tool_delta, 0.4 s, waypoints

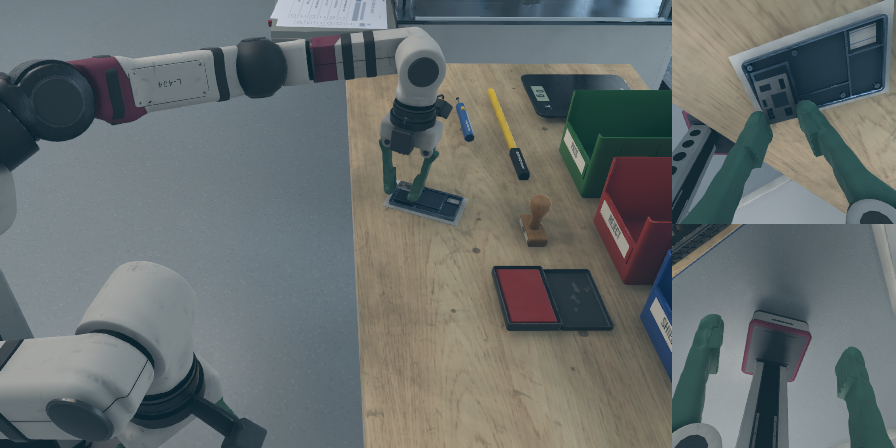R -137 560 296, 0 100 0, -70 0 -72, 100. L 115 630 810, -5 100 -8, 89 0 -45, 24. Camera 667, 1 66 75, 100 -1 0

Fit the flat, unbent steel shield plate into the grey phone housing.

R500500500 L502501501499499498489
